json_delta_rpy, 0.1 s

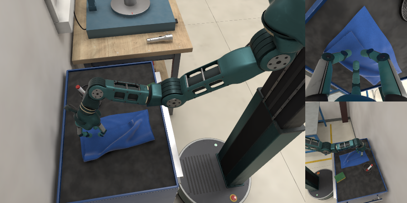R 675 -18 65, -3 2 -100, -89 -45 1, 29, tips 0 -23 153, 19 11 153, -20 11 153. Camera 508 458 927, -9 -56 -82, -99 15 0

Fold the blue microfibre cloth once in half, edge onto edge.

{"arm": {"position": {"x": 9.4, "y": 2.6, "z": -0.3}, "rotation": {"roll": -0.9, "pitch": -0.2, "yaw": -0.3}}}
